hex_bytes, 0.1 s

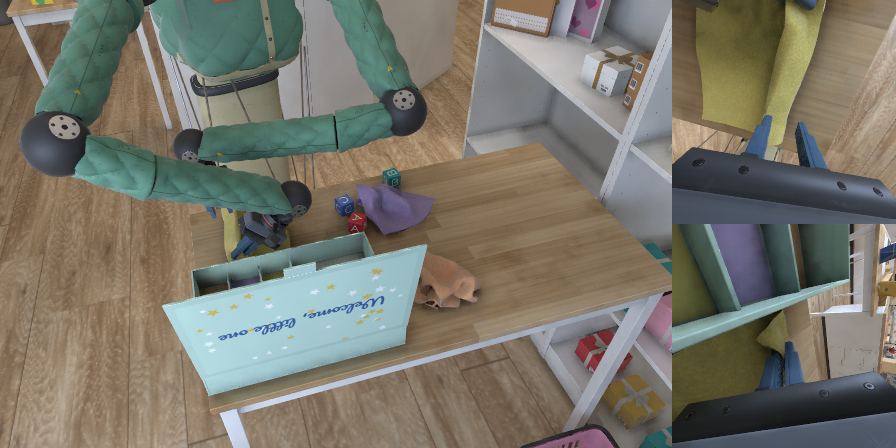R -284 939 899, -71 67 -20, -65 -74 -18, 5. L -341 908 1032, 13 99 4, -95 13 -27, 34. Base. Camera 962, -3 68 73, 100 4 0

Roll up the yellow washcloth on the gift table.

7FF7FD7F9800800800FFF7FF7F280A800800800B1F800800800
